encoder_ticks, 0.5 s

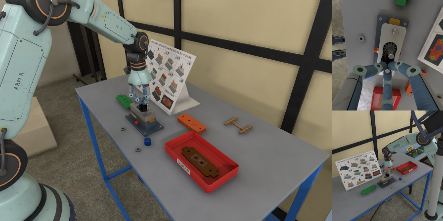R joints -30 26 94 -3 55 43, 453 260 124, 1 1 -100, 98 -20 1, 4, tips 0 -11 146, 9 5 146, -8 5 146. Torso joints 307. Base. Camera 201 -495 568, 36 76 -53, 89 -45 -4
1708,2345,3112,2012,2674,2541,4,0,-11,146,9,5,146,-8,5,146,307,0,0,2048

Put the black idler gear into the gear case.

1708,2349,3110,2012,2672,2546,0,0,1,139,-6,-5,135,7,-5,135,307,0,0,2048
